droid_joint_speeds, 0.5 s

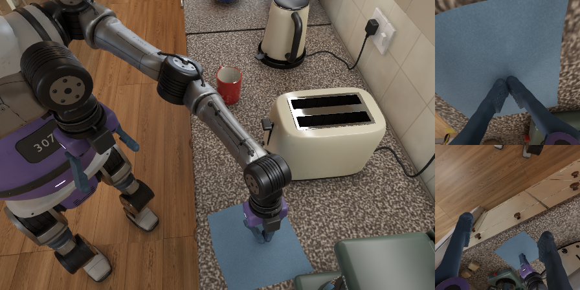R joints 109 6 -86 82 -72 98 -102, 444 33 252, 0 0 -100, 0 100 0, 100. L joints 77 9 -65 31 68 -78 -16, 717 186 21, 17 -12 -98, 56 83 0, 0. Torso joints 274. Camera 794 -61 713, -39 45 -81, 77 64 -1

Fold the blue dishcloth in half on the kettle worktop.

[0.00, 0.00, 0.00, 0.00, 0.00, 0.00, 0.00, 0.00, -0.04, 0.05, 0.00, 0.23, -0.03, -0.05, 0.17, 0.42, 0.000]
